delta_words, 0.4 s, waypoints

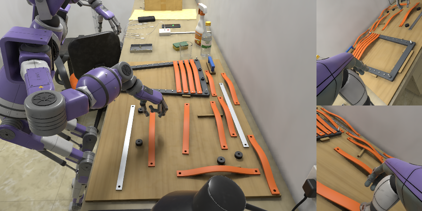R -36 609 747, 2 100 1, 100 -2 1, 34, tips 15 22 124, 24 71 125, 6 72 126, -10 40 66. L -297 494 1346, 1 100 0, -90 1 43, 96, tips 15 12 123, 21 -106 124, 4 -106 125, -13 -107 122. Base. Camera 1479, -2 61 79, 100 3 0

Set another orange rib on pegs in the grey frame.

R left 8 down 32 near 32 tipleft 1 open 1t500500500m500500500r500500500 L right 0 tipaway 0
